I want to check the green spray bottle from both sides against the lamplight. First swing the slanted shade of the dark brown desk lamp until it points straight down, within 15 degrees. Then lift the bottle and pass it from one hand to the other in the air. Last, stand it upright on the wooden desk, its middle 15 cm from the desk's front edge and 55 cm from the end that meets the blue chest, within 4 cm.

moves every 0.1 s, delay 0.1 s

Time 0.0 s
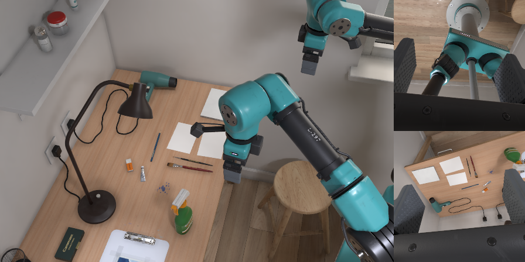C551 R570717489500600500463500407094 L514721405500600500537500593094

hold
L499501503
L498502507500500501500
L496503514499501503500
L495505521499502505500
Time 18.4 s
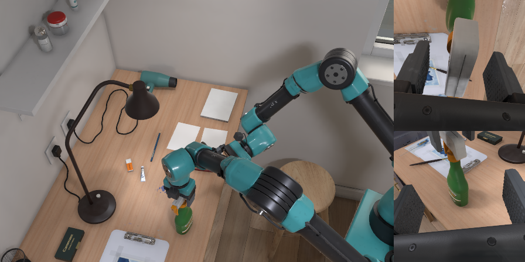C551 R503832476415515449448491585094 L472838450501600500588499452064

R495515503497507494500 L500508500
R496511502497505495500 L500506500
R497509502498504496500 L500505500
R498505501499503498500 L500503500
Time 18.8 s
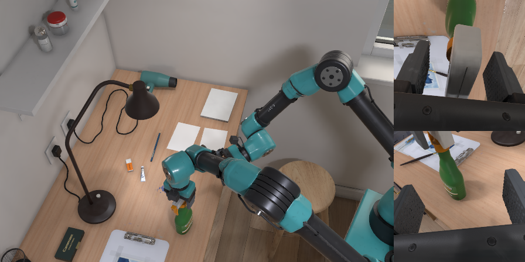C551 R502837477413520456455499589094 L472841450500600500588500453064

R498503501499502498500 L500502500
R499502500
L500500500
hold
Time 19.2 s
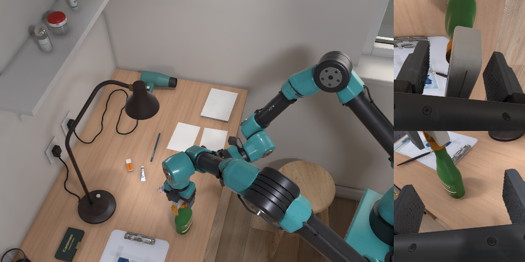C551 R501838477412521457456500590094 L472841450500600500588500453064

hold
L500500500500500500492
hold
hold
L500500500500500500492
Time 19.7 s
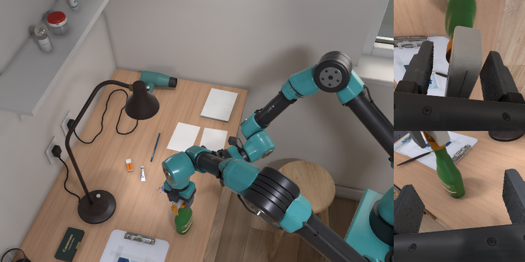C551 R501838477412521457456500590094 L472841450500600500588500453056

hold
L500500500500500500492
hold
L500500500500500500492
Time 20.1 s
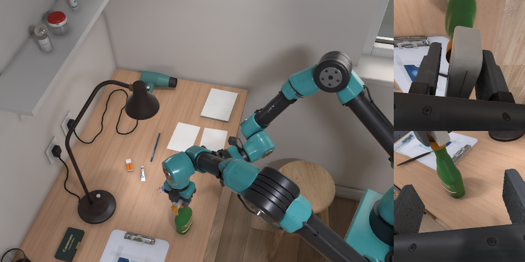C551 R501838477412521457456500590094 L472841450500600500588500453040

hold
L500500500500500500492
hold
L500500500500500500492
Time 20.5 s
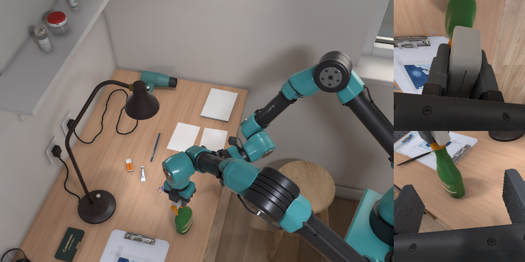C551 R501838477412521457456500590094 L472841450500600500588500453025

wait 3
L500500500500500500492
hold
hold
L500498501
L500496501
L500493500
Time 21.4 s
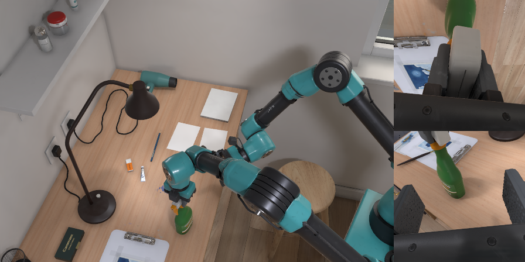C551 R501838477412521457456500590094 L472841451501600500588499453024

L499489500
L499485500500501500500
L500481500500502500500
L500479500500503501500
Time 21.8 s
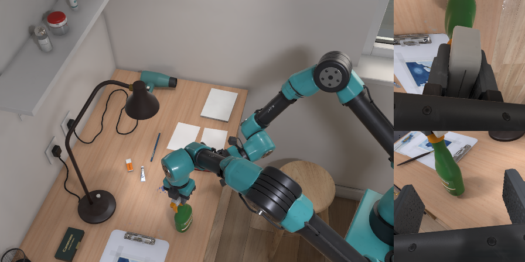C551 R501838477412521457456500590094 L472836450501600500587499451024

L499477501501503501500
L499478501501504500500
L500479502500506500500
L501480503500508500500
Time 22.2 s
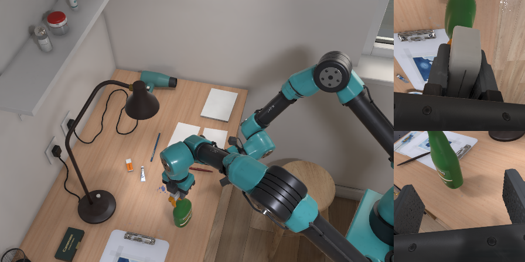C551 R501838477412521457456500590094 L472827451501600500584500446024

L500480505500508500500
L500482505500509500500
L500484507500511501500
L501486508500512501500
